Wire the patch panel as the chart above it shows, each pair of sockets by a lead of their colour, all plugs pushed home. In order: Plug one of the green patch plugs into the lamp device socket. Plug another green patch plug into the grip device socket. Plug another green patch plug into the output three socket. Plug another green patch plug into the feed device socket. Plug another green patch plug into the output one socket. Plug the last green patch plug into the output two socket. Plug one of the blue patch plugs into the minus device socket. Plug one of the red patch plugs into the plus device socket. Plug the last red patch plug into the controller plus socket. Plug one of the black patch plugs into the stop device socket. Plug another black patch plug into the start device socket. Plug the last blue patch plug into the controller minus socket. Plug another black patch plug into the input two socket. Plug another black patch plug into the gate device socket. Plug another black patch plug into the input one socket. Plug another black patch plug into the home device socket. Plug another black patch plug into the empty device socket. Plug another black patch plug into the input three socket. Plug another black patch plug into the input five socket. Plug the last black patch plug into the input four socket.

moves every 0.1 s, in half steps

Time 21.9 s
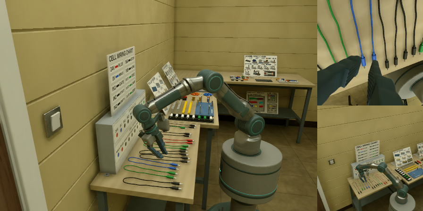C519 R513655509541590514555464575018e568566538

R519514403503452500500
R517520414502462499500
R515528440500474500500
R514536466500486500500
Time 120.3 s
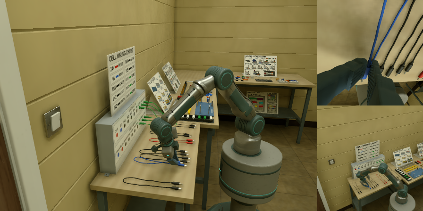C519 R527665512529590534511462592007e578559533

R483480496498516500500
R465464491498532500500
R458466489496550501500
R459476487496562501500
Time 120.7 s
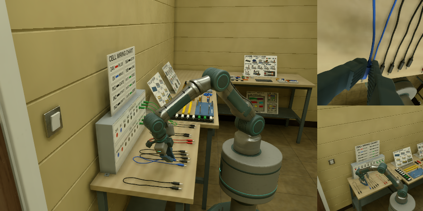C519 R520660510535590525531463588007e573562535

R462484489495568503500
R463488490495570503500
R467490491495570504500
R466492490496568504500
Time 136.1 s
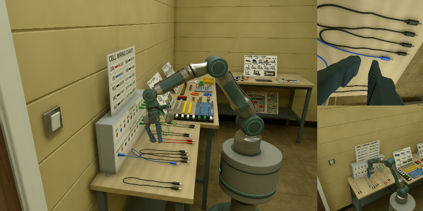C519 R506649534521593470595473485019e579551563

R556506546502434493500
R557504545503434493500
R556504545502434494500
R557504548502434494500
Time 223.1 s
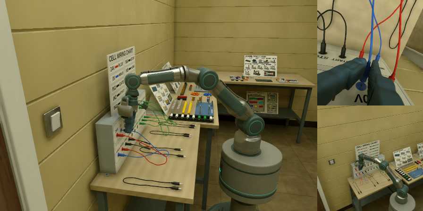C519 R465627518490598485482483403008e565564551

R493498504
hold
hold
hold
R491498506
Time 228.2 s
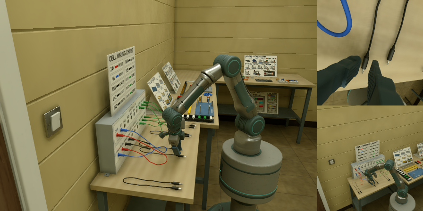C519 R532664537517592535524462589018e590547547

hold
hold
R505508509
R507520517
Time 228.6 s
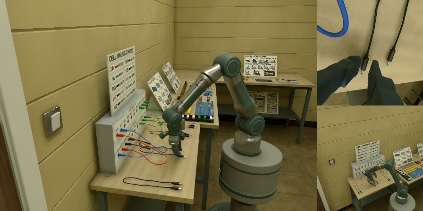C519 R532665538517592535524462589018e589547547

R508526519
R508524512
R506522506
R503520503500500500495
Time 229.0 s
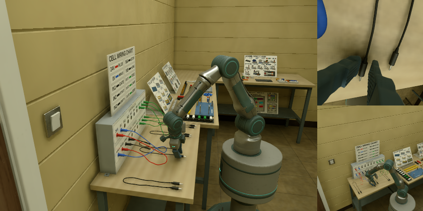C519 R533671540517592535524462589018e587548547

R501516502
R502514501501500502492
R502510501
R502508501
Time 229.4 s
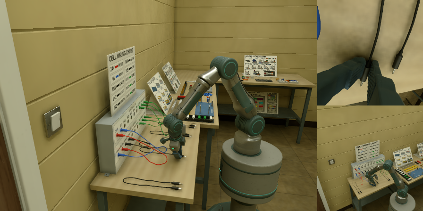C519 R533673540517592535525462589010e586549546

hold
R502508501498500499497
R501510502
R501512502500500500495
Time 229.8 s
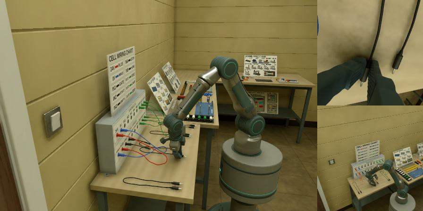C519 R533673540517592535525462589009e586549546

R501510502
hold
R501508502
R500504500
R502492499
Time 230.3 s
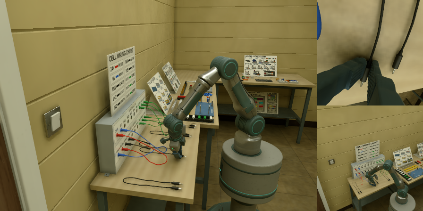C519 R533673540517592535525461589009e585549546

R501478497
R501458496
R500450494
R501466496
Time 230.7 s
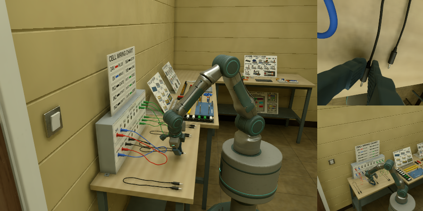C519 R533667539517592535525462589009e589547547

hold
hold
hold
R486474502498514501500
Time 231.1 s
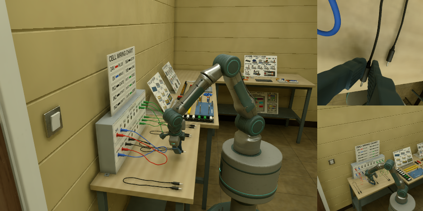C519 R533665539517592535525462589009e589547547

R468454506498530501500
R458450508496546501500
R461458506496560502500
R464462501496566502500
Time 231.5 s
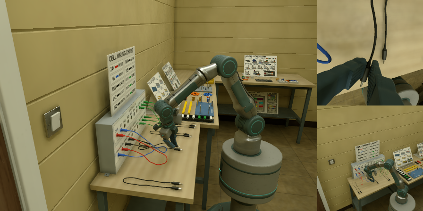C519 R524656540526593525552464578009e585548551

R467466502497566502500
R469470502496566504500
R469474500496566505500
R471474500498566506500
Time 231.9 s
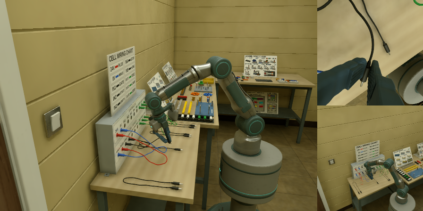C519 R517650539532594509584468544009e580551555

R470474501499566506500
R470472502498566506500
R469474502499566504500
R470474501500566504500
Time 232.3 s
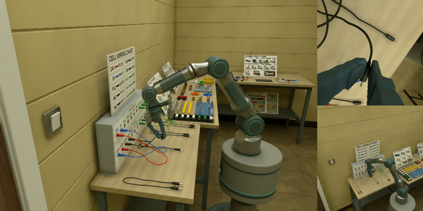C519 R509645539529595493596471498009e579551559

R470474503500566506500
R468474505501566506500
R468474503502566506500
R469476503502566505500
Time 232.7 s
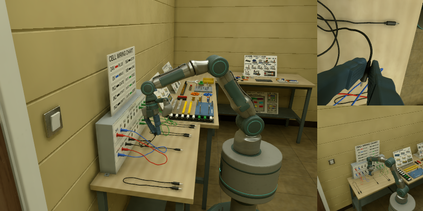C519 R502640540519596482584474452009e580550562

R468474505503566505500
R468472504502566503500
R466472506503566503500
R464472504505566504500
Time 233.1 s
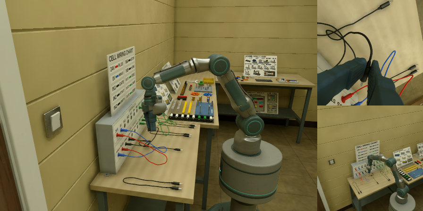C519 R494635541507597478551478417009e582548564

R461472507505566503500
R457470509505566504500
R455470511503566503500
R449472512504560501500
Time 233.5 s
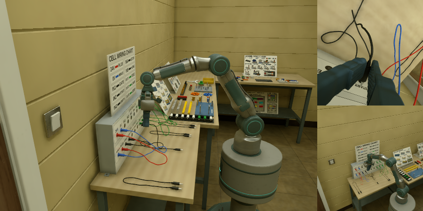C519 R485629543495598481506481402009e582549564

R445478513504548500500
R455488511502528500500
R469496508500510502500
R485498505
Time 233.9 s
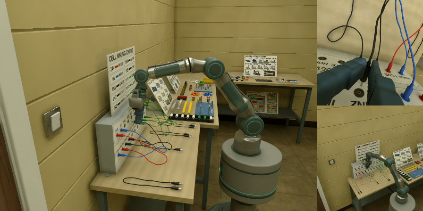C519 R475626545491598484483483403009e575553564

hold
hold
hold
hold
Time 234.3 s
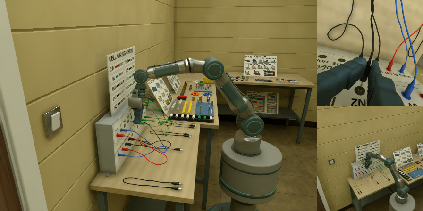C519 R474626545491598484483483403009e575553564

hold
hold
hold
hold
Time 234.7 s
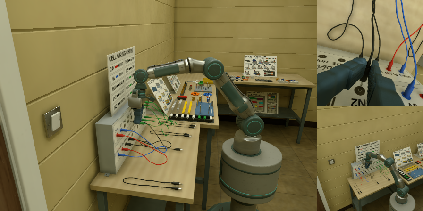C519 R474626545491598484483483403009e575553564

hold
hold
hold
hold
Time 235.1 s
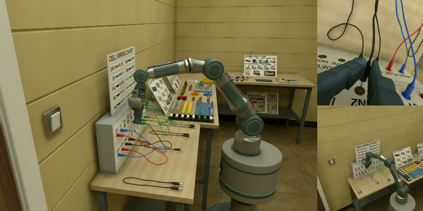C519 R474626545491598484483483403009e575553564

hold
R496498501
R492498500500498502500
R488498502
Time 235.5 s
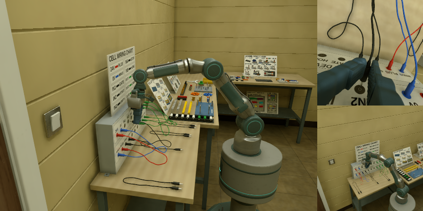C519 R473627545490598484484483403009e574554563

R489496504500500502500
R489496504
R489498504
R492498503
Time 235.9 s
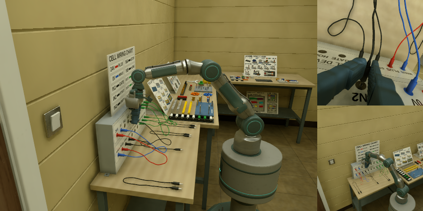C519 R470627546490598485484483403008e571556563

hold
hold
hold
hold
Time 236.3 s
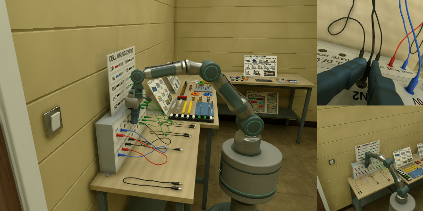C519 R470627546490598485484483403008e571557563

R491496504
R483498505
R480498504
R482498503
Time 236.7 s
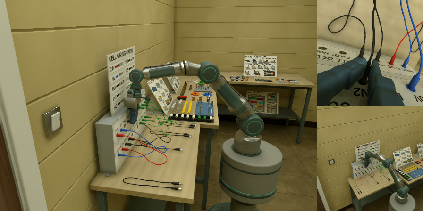C519 R467627546490598485484483403008e568559564

hold
R492498501
R496498501
R500498500
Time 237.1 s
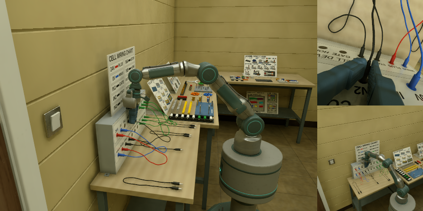C519 R467627546491598485484483403008e568560564

hold
hold
R500498500500500502514
R500498500500500502509
hold
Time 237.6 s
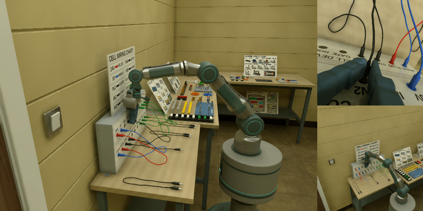C519 R467627546490598485484483403009e568559563

hold
R506492501
R518474497498494500500
R532460486498484500500
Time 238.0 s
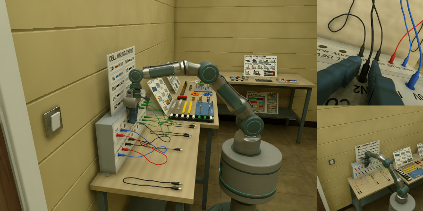C519 R468625546490598484485483403017e570558563

R548460460498466502500
R560474434496448502504
R560492423494436502500
R553504425494432502500
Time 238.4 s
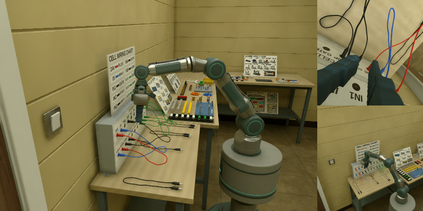C519 R479620533494598479520481404021e577552560

R547512431494430501497
R544512434494432500500
R544514439494432499500
R545514441493432500500
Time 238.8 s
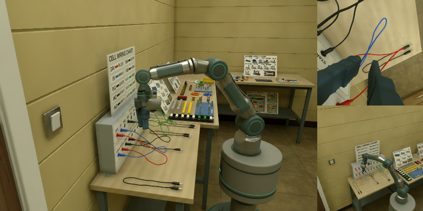C519 R488623519506597475565478427018e577553556

R543516445491432498500
R540516446493432496500
R539520448495432496500
R538520448494432497500
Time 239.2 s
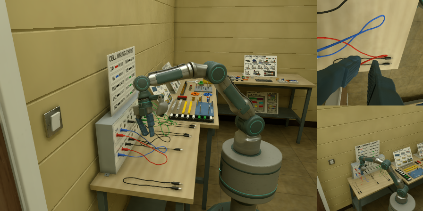C519 R496627506520595477591474469018e574556549

R539522451494432496500
R535526450497432495500
R535528452497432494500
R535530452498432494500
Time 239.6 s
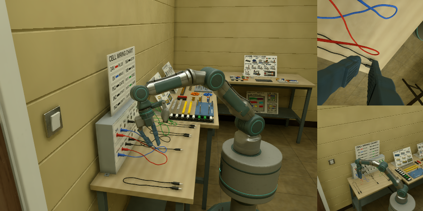C519 R504633495532594488594470518018e570563540

R537530455497432494500
R536532452498432493500
R535536452500432494500
R538540450501432494500
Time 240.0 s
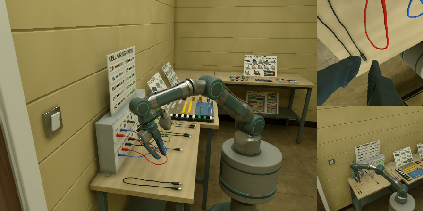C519 R511641484539592506571466562018e567571529

R540546447502432494500
R539550443501434496500
R538556442502440496500
R534558449502450496500
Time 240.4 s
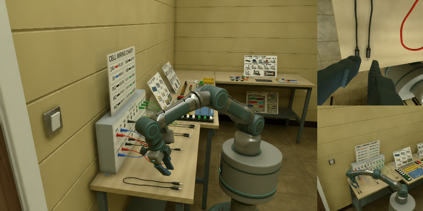C519 R519652472535590525532463587018e569580515

R524558471501470497500
R514548493500488500500
R508526504
hold
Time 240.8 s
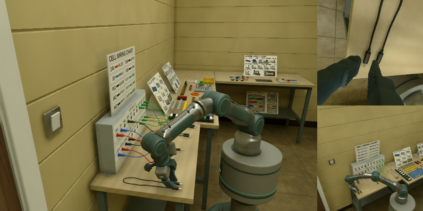C519 R522663469532589531519462590018e571583510

R503498501498500501500
hold
R503496501
R503498503
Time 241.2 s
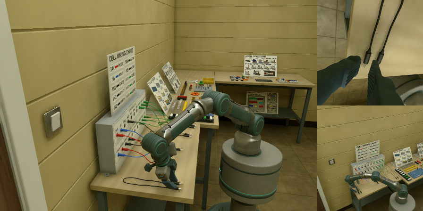C519 R522663468532590531519462591018e571583510

R504508511
R506520519
R506524519
R504522513500498500500
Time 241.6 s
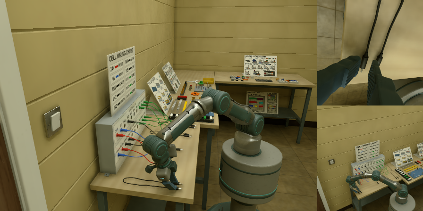C519 R523667472532590531518462591018e571582512

R502522508
R503522503500500500495
R502518501
R502510501501500502494
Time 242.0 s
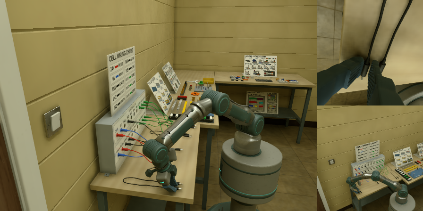C519 R523672472532589531518462591011e570583511

R502508501
R504506501
R502506501
R502508501499500498497
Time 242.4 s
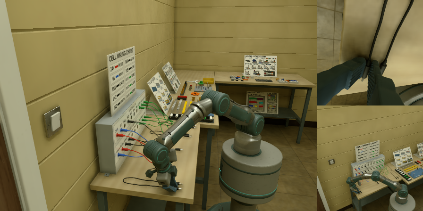C519 R523673472531590531518462591009e570583511

hold
R502510501500500500500
hold
R502508501
hold
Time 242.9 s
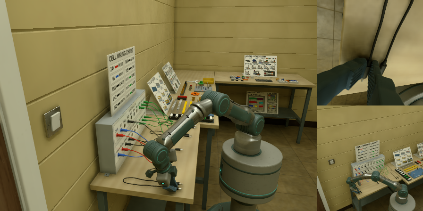C519 R523673472531590532518462591008e570584511

R503504503
R502494501
R502478499
R503460495
R501452491
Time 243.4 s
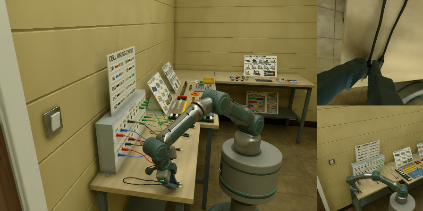C519 R523668471531590531518462591008e571582511

R502466493
hold
hold
hold
hold
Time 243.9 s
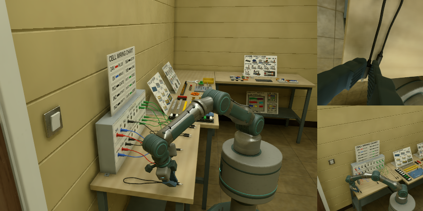C519 R523665470532590531518462591008e571582511

R498472521500508500500
R494446544500518500500
R493422563500534500500
R495412572502548499500
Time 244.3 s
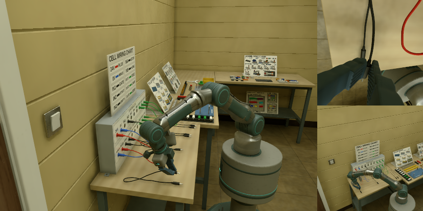C519 R521653480537590525534462586008e571575518

R496406577504560498500
R496410576502566496500
R496418574502568496500
R495426572503568497500
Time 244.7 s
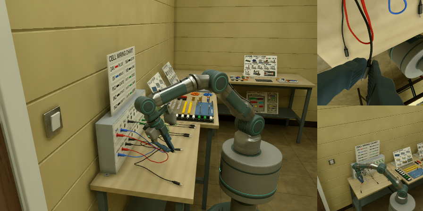C519 R519635496546589506570460559008e572563534

R493434571502568497500
R492442569502568497500
R486452568502568494500
R483458570502566494500
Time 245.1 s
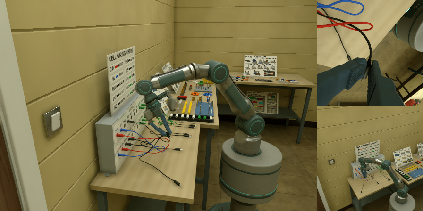C519 R516624511546587483589457517008e576555548

R480466574501566496500
R477472576500568498500
R477484577500568498500
R474496577500566498500
